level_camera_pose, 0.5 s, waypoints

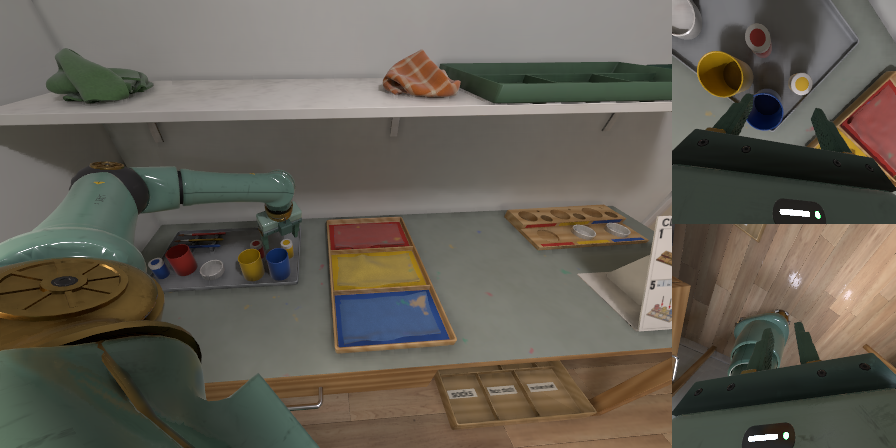R 408 485 -33, 4 100 4, 75 0 -66, 30. L -164 503 549, -14 97 22, 83 -1 56, 82. Base. Head 41 39. Camera 628, 0 63 78, 100 0 0
R602621242504600504575500434030 L459626387486597522583499556082 B500500500 E500500

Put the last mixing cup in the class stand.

L459625387 B440556499
